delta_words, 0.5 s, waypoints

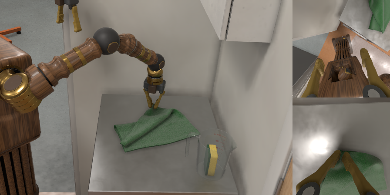R 74 870 1310, 1 100 1, 96 -1 -26, 6. L -275 523 1324, 0 100 0, 73 1 -69, 100. Camera 895, 3 54 84, 100 -5 0

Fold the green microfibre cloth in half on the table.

R right 29 up 52 near 39 tipaway 6 cw 17 tipright 5 close 6 L near 1 tipaway 0
